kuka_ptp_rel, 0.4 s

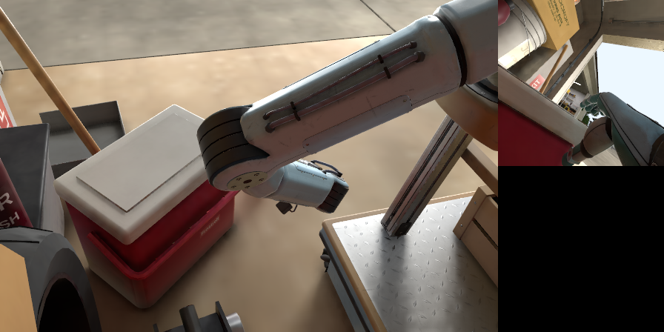R joints 8 115 -24 109 58 -108 51, 559 -423 311, 54 -70 -47, 29 -37 88, 91, tips 15 -7 125, 21 100 125, 4 100 125, -13 101 122, -28 100 104. Torso joints 330. Camera 766 324 988, -22 -69 -69, -96 26 4

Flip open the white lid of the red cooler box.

PTP_REL {A1 -0.21, A2 -0.21, A3 0.10, A4 -0.38, A5 -0.08, A6 0.37, A7 -0.57}
GRIP(91.1)
